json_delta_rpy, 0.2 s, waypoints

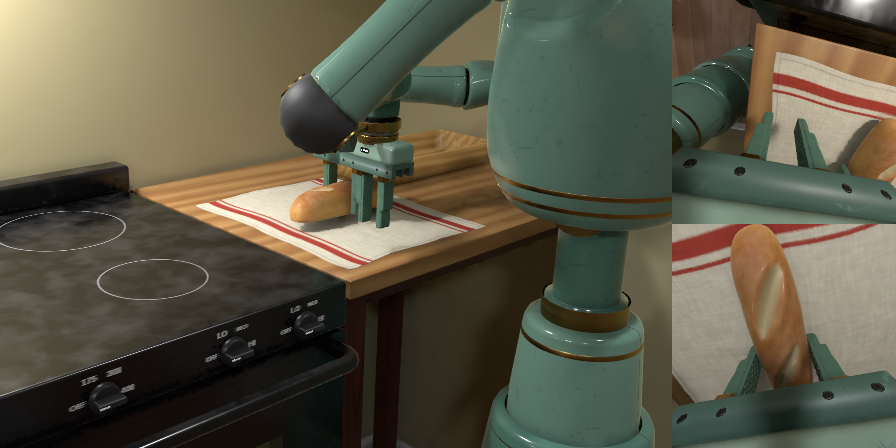R 440 11 30, 0 0 -100, 99 -17 0, 55. L 297 124 62, 0 0 -100, 99 -17 0, 28. Base. Camera -438 1175 472, 58 -75 -31, -79 -62 2

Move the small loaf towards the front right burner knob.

{"right": {"position": {"x": 0.2, "y": 0.1, "z": -4.9}, "rotation": {"roll": 0.1, "pitch": -0.1, "yaw": 0.0}, "grip": 0.48}, "left": {"position": {"x": -0.2, "y": -0.2, "z": 0.1}}}
